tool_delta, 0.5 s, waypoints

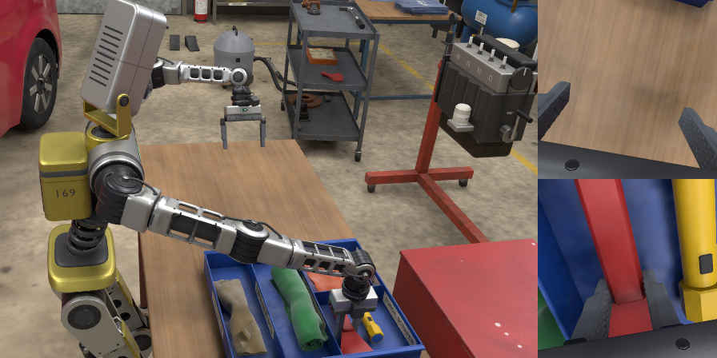R 283 1104 1214, -1 100 5, 97 0 22, 31. L -14 869 1764, 11 91 -39, -97 0 -26, 110. Base. Camera 1130, 4 49 87, 100 -7 0

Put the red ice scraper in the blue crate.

R499500511500500500494 L500500500 B499500500
